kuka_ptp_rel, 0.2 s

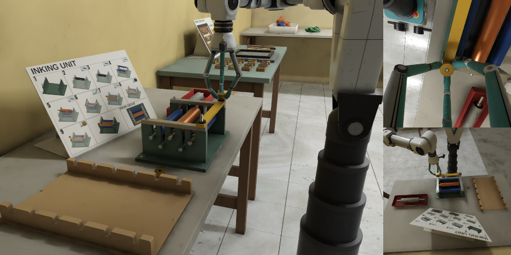R joints 89 65 -91 126 -94 88 -99, 362 -216 154, 0 0 -100, 94 -34 0, 23, tips 0 -19 199, 17 8 199, -14 8 199. Torso joints 367. Camera 179 836 457, 24 -90 -37, -97 -26 0

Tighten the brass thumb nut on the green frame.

PTP_REL {A1 -0.64, A2 0.30, A3 -0.11, A4 0.23, A5 -0.65, A6 -0.70, A7 23.34}
GRIP(8.1)
SET_thumb({thumb_x 0.0, thumb_y -1.2, thumb_z 0.8})
SET_torso({t1 4.0})
